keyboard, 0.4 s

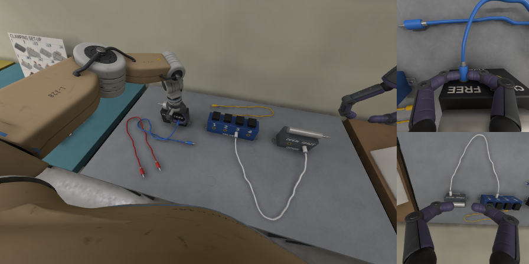R 379 237 206, 0 100 1, -97 0 25, 30, tips 0 -24 130, 0 23 130. L -102 532 441, -1 100 -2, -97 0 24, 7, tips 0 13 129, 0 -11 130. Base. Head 14 54. Camera 567, 0 81 59, 100 0 0

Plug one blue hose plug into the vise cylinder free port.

L> f1 s2 x7
